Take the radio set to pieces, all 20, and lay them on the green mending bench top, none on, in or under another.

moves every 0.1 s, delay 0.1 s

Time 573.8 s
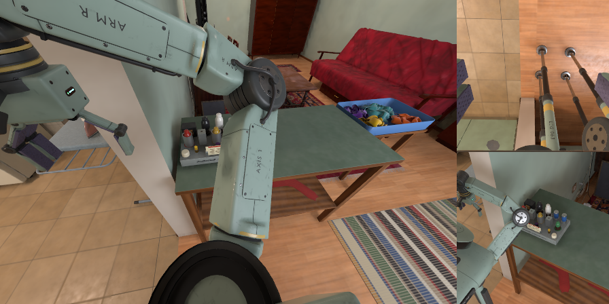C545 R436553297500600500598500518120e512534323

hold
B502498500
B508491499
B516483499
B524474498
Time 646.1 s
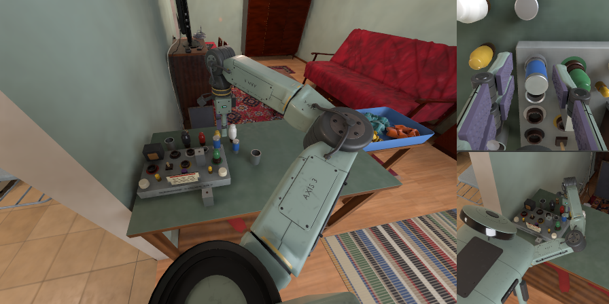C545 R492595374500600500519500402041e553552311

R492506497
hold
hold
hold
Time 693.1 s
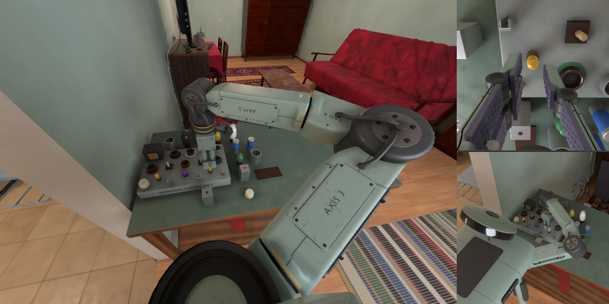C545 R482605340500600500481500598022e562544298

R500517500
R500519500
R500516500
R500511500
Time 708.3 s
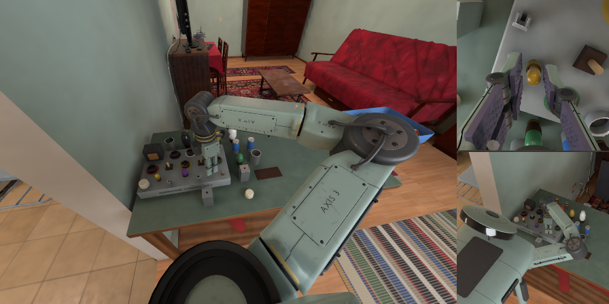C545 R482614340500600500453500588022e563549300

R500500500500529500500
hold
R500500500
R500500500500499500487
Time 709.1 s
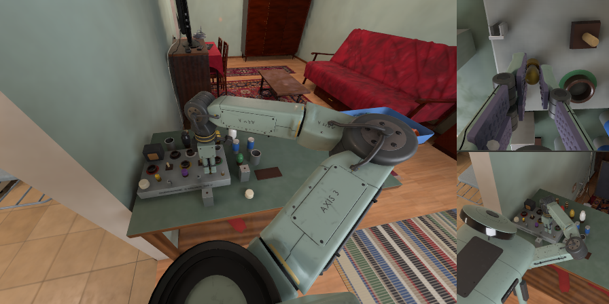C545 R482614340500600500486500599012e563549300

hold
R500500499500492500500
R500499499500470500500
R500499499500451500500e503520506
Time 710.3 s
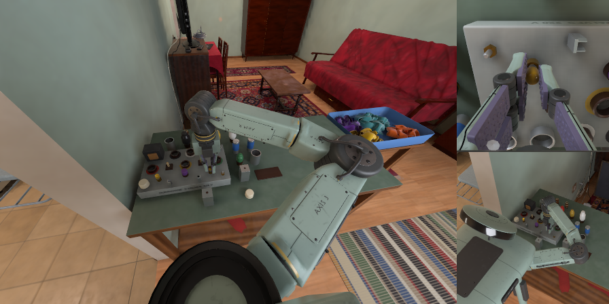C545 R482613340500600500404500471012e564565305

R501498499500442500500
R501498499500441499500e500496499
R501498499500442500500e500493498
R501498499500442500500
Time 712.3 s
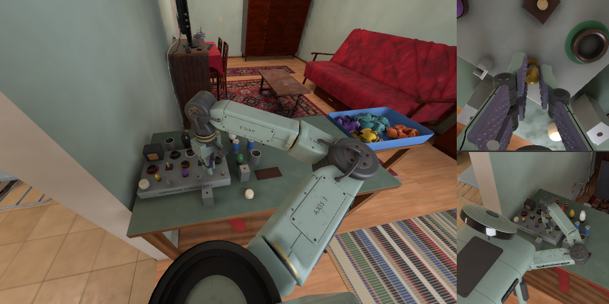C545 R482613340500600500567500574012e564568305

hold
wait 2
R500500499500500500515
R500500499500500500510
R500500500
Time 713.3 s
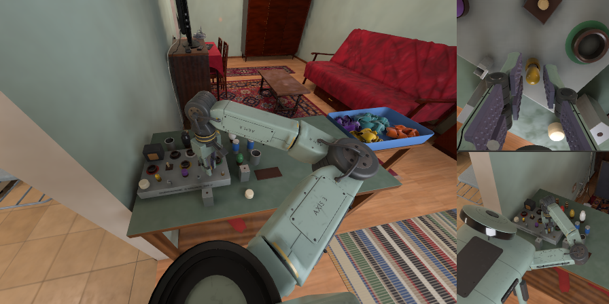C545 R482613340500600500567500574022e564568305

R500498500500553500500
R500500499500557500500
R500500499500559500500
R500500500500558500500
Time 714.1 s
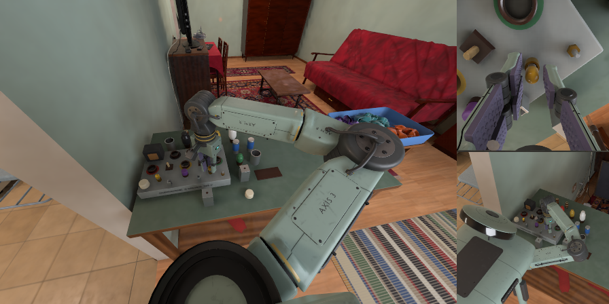C545 R482613340500600500579500439022e563554301

R500500500500559500500e500496498
R500500500500558501500e501503500
R500500500500557500500e502507502
R500500500500557500500
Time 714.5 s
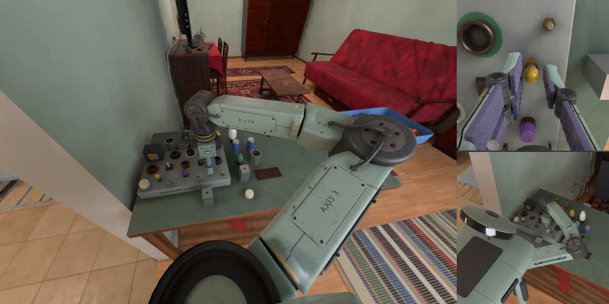C545 R482613340500600500508500400022e563550300

R499500500500557500500e501502500
R500500500500558500500e500499499
R500500500500559500500e501502500
R500500500500557500500e500500500
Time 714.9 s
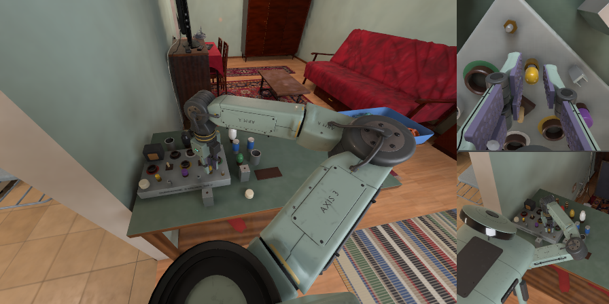C545 R482613340500600500432500427022e563550300

R500500500500558500500e500498499
R500501500500558500500e500501500
R500500500500558500500e499497499
R500500500500558500500e500502501
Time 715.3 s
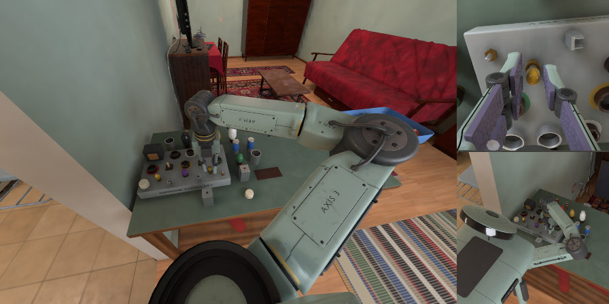C545 R482613340500600500400500500022e563550300

R500500500500558499500e500498500
R500501500500559500500e500505502
R500500500500558500500e500500500
R500500500500557500500
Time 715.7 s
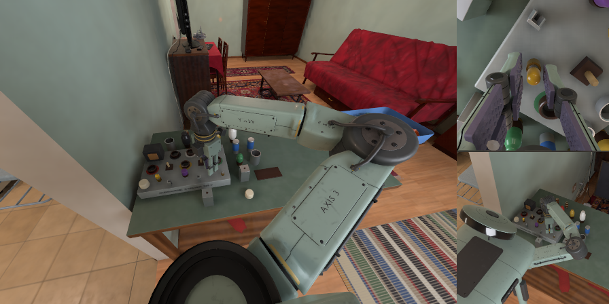C545 R482613340500600500434500575022e563550300

R500500500500543500500
R500500500500521500500
R500500500500506500500
R501500500500500500487
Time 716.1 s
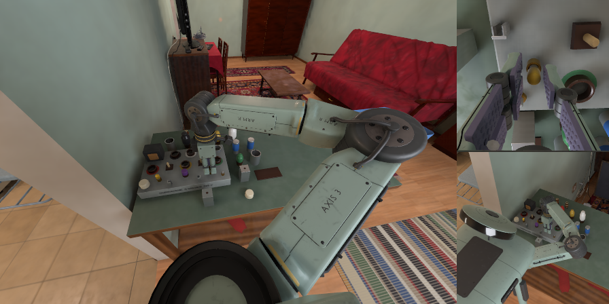C545 R482613340500600500487500599022e562546299

hold
R500500500
hold
hold
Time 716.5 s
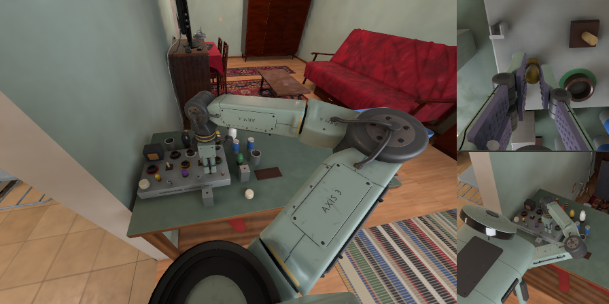C545 R482613340500600500487500599012e562546299

hold
hold
R500499499500486500500e501508503
R500499499500464500500
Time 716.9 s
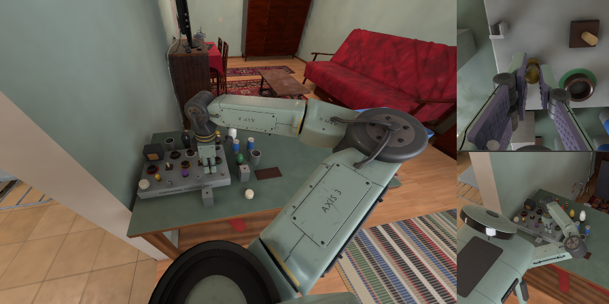C545 R482613340500600500487500599012e562546299

R500498499500449500500
R500497499500443500500
R500497498500444500500e502522507
R500497498500442500500
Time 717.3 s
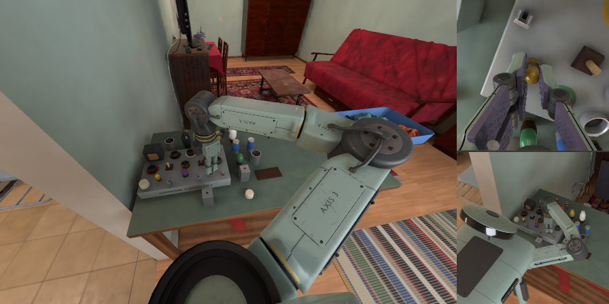C545 R482613340500600500432500574012e563553301

R500497498500442500500
R500497498499443499500
R500497498499443499500
R501497498499444500500
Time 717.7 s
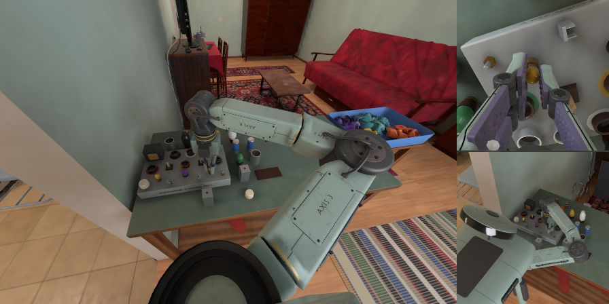C545 R482613340500600500400500501012e564561303

R501497499500443500500e500509502
R501497499500443500500e500501500
R501497499500443500500
R501497499500442500500e499499500
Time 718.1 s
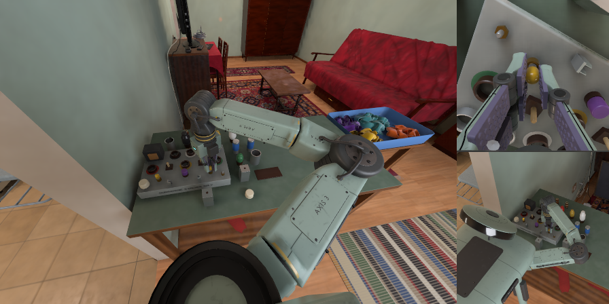C545 R481613340500600500429500429012e564565304

R501497499500444499500e498494500
R501497499500444499500
R501497499500442499500e500499500
R501499500499444500500e500495499
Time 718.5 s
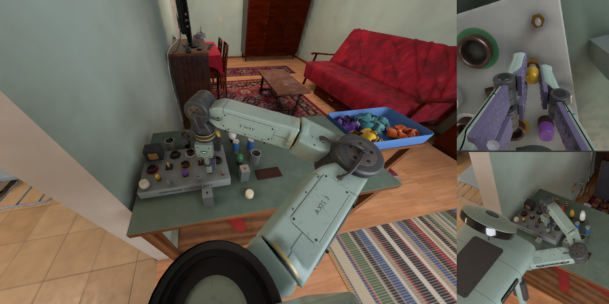C545 R482612340500600500503500400012e564565305

R500500500499457500500
R500501500500480500500
hold
R500500500500500500500
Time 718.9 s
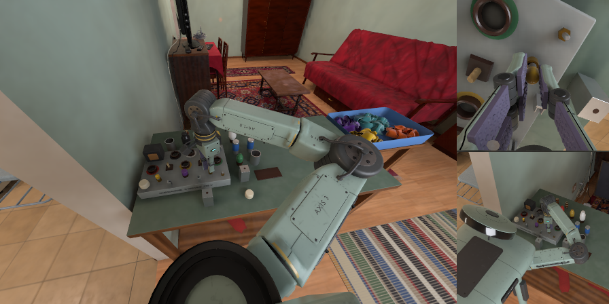C545 R482613340500600500557500418012e564565305

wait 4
R500501500
hold
hold
R500498500
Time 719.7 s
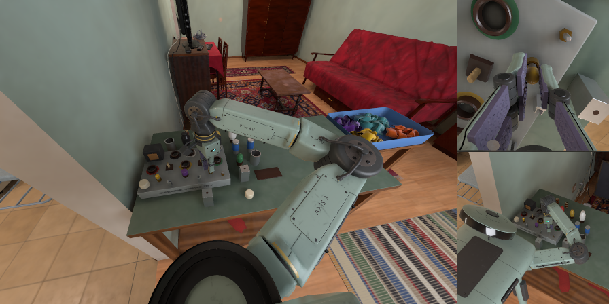C545 R482613340500600500557500418012e564565305

R500491500
R500484500
R500479500e497478496
R500480500e497471493
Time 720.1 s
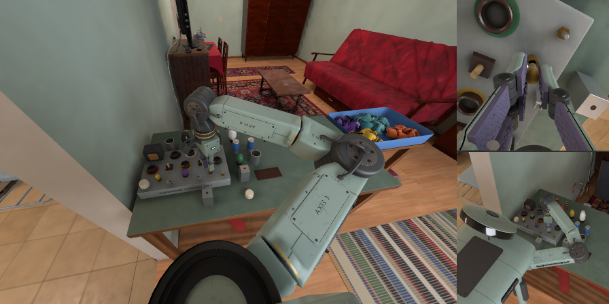C545 R482609340500600500557500418012e564564305

R500487500e498479494
hold
hold
R500500501
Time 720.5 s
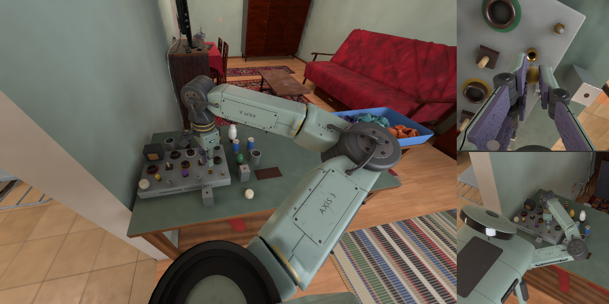C545 R482604340500600500557500418012e563555302

R500500500500501500500
R502501499500507500500
R503502496500514500500
R506503493500519500500
R509505489500519500500
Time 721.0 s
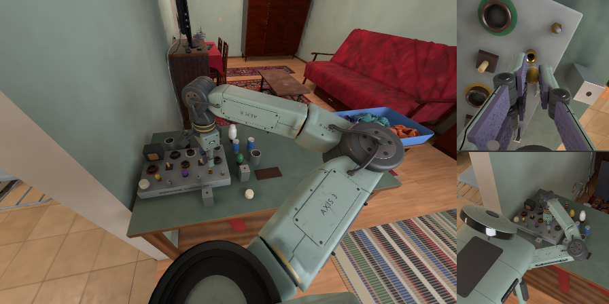C545 R482604339500600500549500413012e564555301

R512507486500519500500
R514508483500519500500
R515509482500519500500
R515510482500519500500
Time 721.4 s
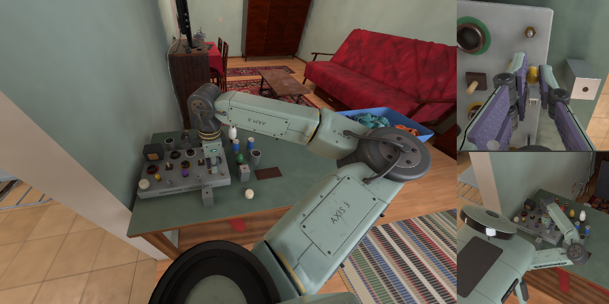C545 R487607334500600500523500403012e568553295

R515510483499519500500
R515511484499519500500
R514512484500519500500
R514513484500519500500
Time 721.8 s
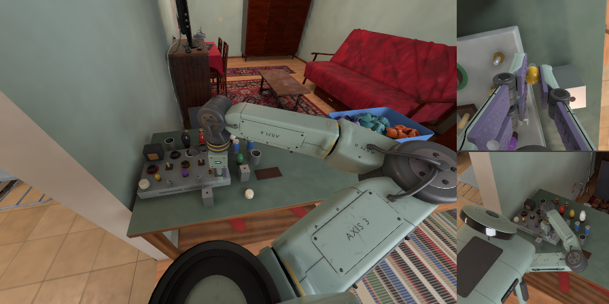C545 R493611327500600500496500400012e573553285

R513514485500519500500
R512516486500518500500
R509517489500513500500
R506516492499507500500
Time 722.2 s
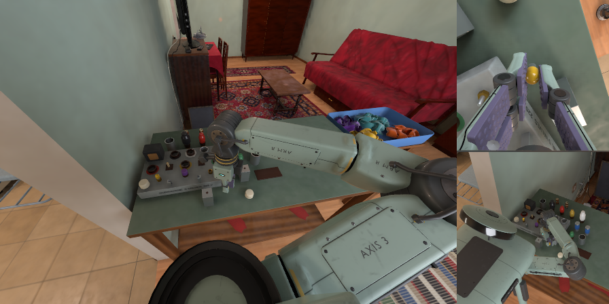C545 R498617321500600500469500405012e578553276

R503514496500503500500
R501512499
R501509500
R500505500
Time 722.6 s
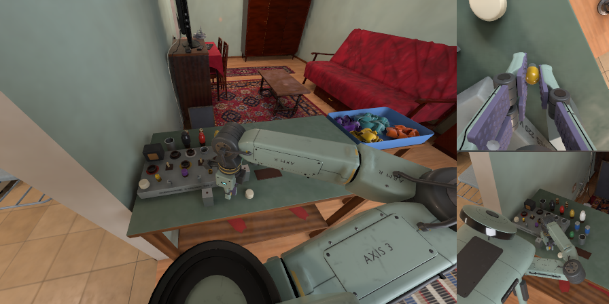C545 R500623318500600500463500407012e579555274

R500504500
R500505500
R500504500
R500502500500500500514
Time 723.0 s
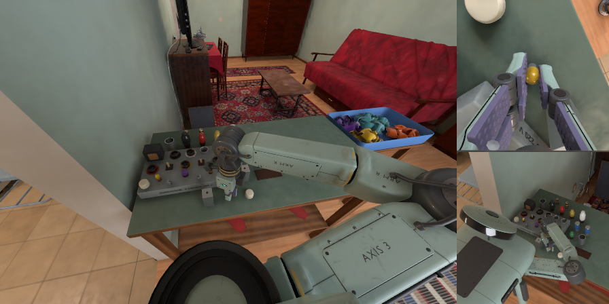C545 R500626318500600500463500407012e579556275

R500502500500500500510
hold
hold
hold
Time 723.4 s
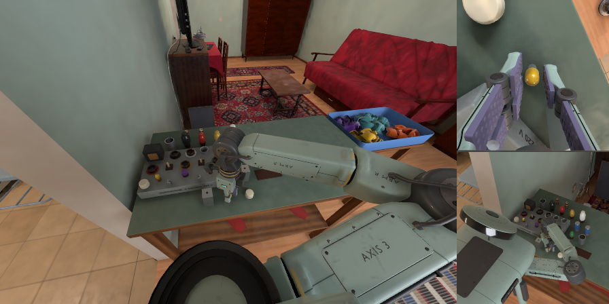C545 R500626318500600500463500407022e579556275

hold
R500489500500508500500
R498477501500516500500
R492464504500520500500
R484457507500520500500e487480514
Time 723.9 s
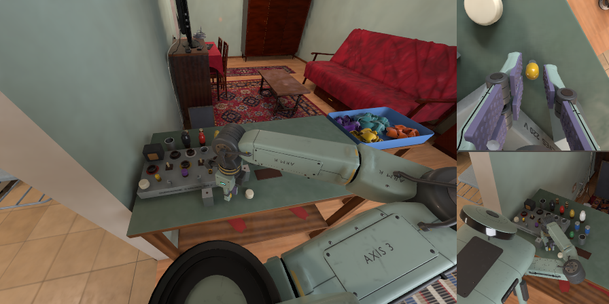C545 R500622319500600500453500412022e579554274

R473460512499520500500e483488531
R463467516499520500510e478497546
R457476519500519500500e471494550
R453482520500519500500e466496552
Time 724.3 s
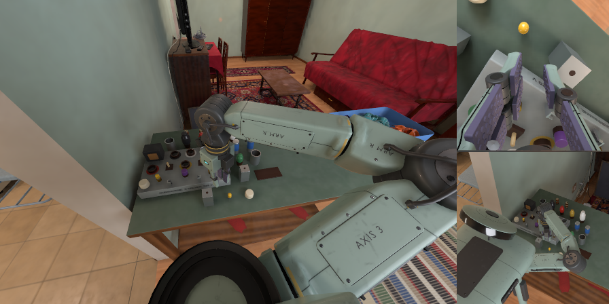C545 R490606323500600500430500429024e572548285

R453490520500520500500e463496548
R452498521500520500500e461503547
R453506521500520500500e460502541
R458512518501519501500e464502532
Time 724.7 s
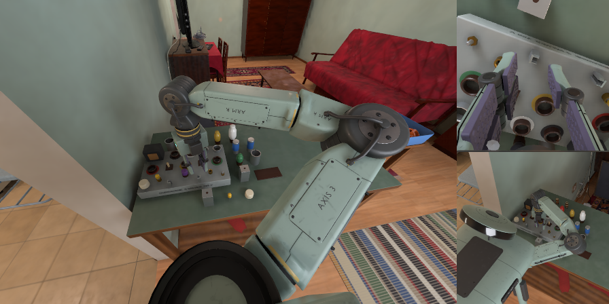C545 R470601331501600500413500451032e556546305

R472515512501519501500e478511523
R486515506501518501500e490516515
R495510503501512501500e498511506
R499504501
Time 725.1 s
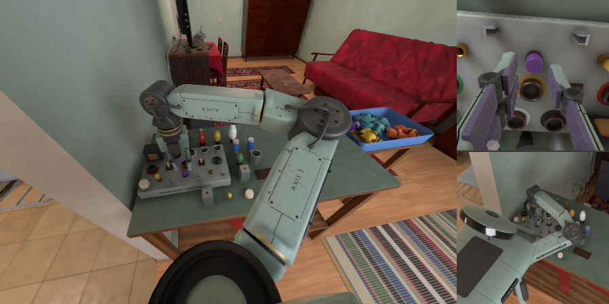C545 R458606337500600499403500477032e546550316

hold
hold
R501507501
R501515501
